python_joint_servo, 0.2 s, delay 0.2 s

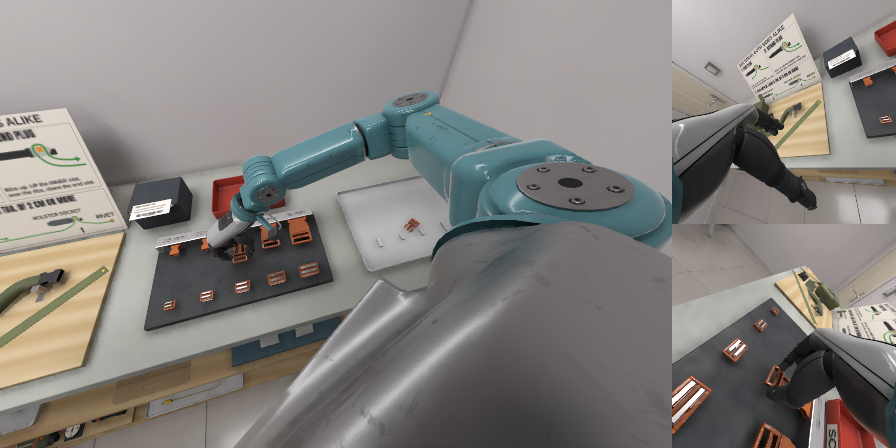R joints 78 48 -93 107 66 -41 8, 475 -127 44, 3 -2 -100, 55 84 0, 16, tips 15 25 124, 16 68 125, 7 45 63. L joints 52 36 -24 129 41 -115 44, 462 226 227, 0 0 -100, -100 0 0, 96, tips 15 12 123, 21 -106 124, 4 -106 125. Torso joints 329. Base. Head -49 52. Camera 110 -57 529, 41 -47 -78, -75 -66 0
right.servo_j([1.359, 0.831, -1.627, 1.869, 1.147, -0.718, 0.140])
right.gripper.move(0.016)
right.move_thumb(0.015, 0.025, 0.124)
right.move_index(0.016, 0.068, 0.125)
right.move_middle(0.007, 0.045, 0.063)
left.servo_j([0.906, 0.631, -0.420, 2.252, 0.715, -2.009, 0.766])
left.gripper.move(0.096)
left.move_thumb(0.015, 0.012, 0.123)
left.move_index(0.021, -0.106, 0.124)
left.move_middle(0.004, -0.106, 0.125)
torso.move(0.329)
base.move(0.000, 0.000, 0.000)
head.move(-0.850, 0.899)

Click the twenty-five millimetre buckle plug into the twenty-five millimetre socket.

right.servo_j([1.355, 0.834, -1.625, 1.882, 1.134, -0.722, 0.154])
right.gripper.move(0.001)
right.move_thumb(0.016, 0.040, 0.121)
right.move_index(0.017, 0.054, 0.123)
